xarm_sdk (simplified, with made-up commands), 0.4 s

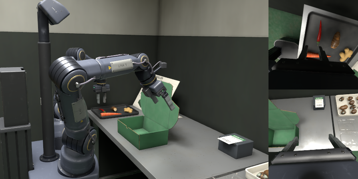R 410 -272 279, 59 2 -81, 3 -100 0, 110. L 417 523 97, 0 0 -100, 99 13 0, 37. Base. Camera -189 -1154 559, 45 87 -20, 89 -46 2
right.set_servo_cartesian([410.3, -271.7, 279.1, 179.9, -35.9, 1.8])
right.set_gripper_position(850)
left.set_servo_cartesian([417.2, 522.8, 96.8, 179.9, 0.1, 97.7])
left.set_gripper_position(282)
base.move(0.0, 0.0, 0.0)

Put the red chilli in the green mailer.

right.set_servo_cartesian([409.9, -271.4, 279.5, 179.9, -36.0, 1.8])
left.set_servo_cartesian([416.9, 523.2, 96.7, 179.9, 0.1, 97.7])
base.move(29.7, 31.0, 0.6)
